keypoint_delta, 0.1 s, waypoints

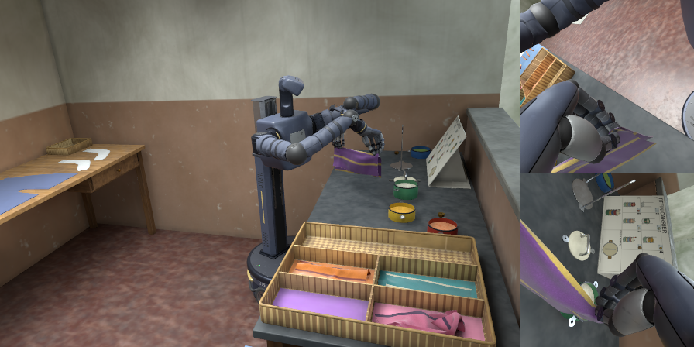R 495 629 1879, 31 91 -28, 69 -1 72, 0, tips 16 36 123, 21 48 125, 4 46 125, -13 47 122, -28 49 110. L 334 625 2020, -1 100 -1, 71 2 71, 0, tips 15 -35 123, 21 -48 125, 4 -47 125, -13 -47 122, -27 -49 109. Base. Camera 1630, -3 34 94, 100 8 0

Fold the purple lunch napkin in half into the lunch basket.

R501499499498502502498502502t500509497i499494498m500499498r500500500l500501500 L500500501t501491497i499505498m501504498r500500500l499499500 B500500396
